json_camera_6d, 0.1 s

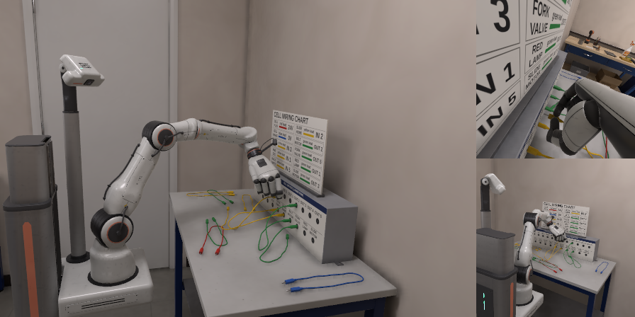R 160 168 1440, 26 93 27, 25 21 -95, 0, tips 26 53 155, 26 78 157, 9 64 88, -15 61 79, -31 59 72. Base. Camera 573, 4 -98 -20
{"arm": {"position": [0.160, 0.168, 1.440], "rotation": [0.932, -0.315, 0.178, 0.250, 0.206, -0.946], "gripper": 0.000, "thumb": [0.026, 0.053, 0.155], "index": [0.026, 0.078, 0.157], "middle": [0.009, 0.064, 0.088], "ring": [-0.015, 0.061, 0.079], "little": [-0.031, 0.059, 0.072]}, "base": [0.000, 0.000, 0.000]}

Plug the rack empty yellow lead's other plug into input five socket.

{"arm": {"position": [0.163, 0.168, 1.441], "rotation": [0.932, -0.317, 0.177, 0.250, 0.206, -0.946], "gripper": 0.000, "thumb": [0.028, 0.063, 0.150], "index": [0.028, 0.069, 0.153], "middle": [0.009, 0.065, 0.088], "ring": [-0.014, 0.062, 0.078], "little": [-0.031, 0.060, 0.071]}, "base": [0.000, 0.000, 0.000]}
